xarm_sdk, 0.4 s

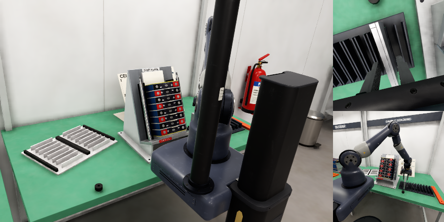R 438 -353 102, 0 0 -100, 2 100 0, 32. Base. Camera -484 636 704, 71 -58 -40, -60 -80 8
arm.set_servo_cartesian([437.8, -353.3, 102.1, 179.8, -0.2, 178.6])
arm.set_gripper_position(249)
base.move(0.0, 0.0, 0.0)

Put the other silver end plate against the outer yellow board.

arm.set_servo_cartesian([437.5, -352.8, 94.1, 179.9, -0.1, 178.6])
arm.set_gripper_position(1)
